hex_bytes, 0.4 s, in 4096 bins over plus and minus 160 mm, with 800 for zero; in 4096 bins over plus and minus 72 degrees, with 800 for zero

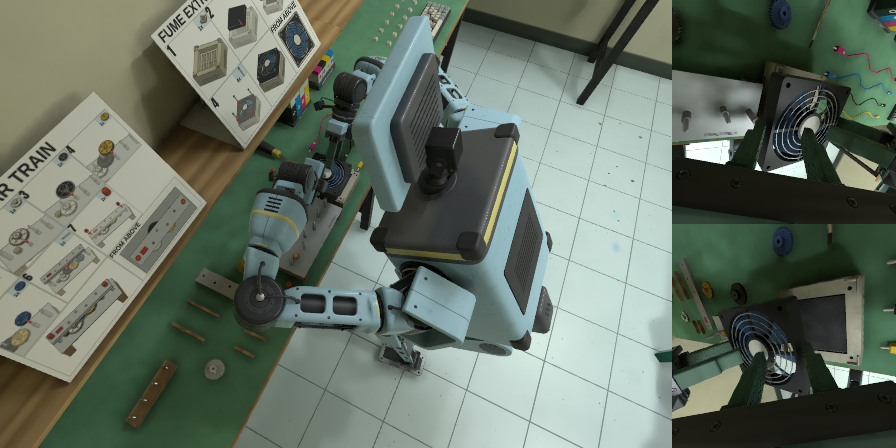R -10 950 737, -23 83 -51, 33 56 76, 42. L -49 950 648, 21 85 49, 34 -53 78, 42. Base. Camera 1892, 0 88 48, 100 0 0

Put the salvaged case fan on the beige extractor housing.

800800800800800800A29800800800800800800A2E7FD7797F6
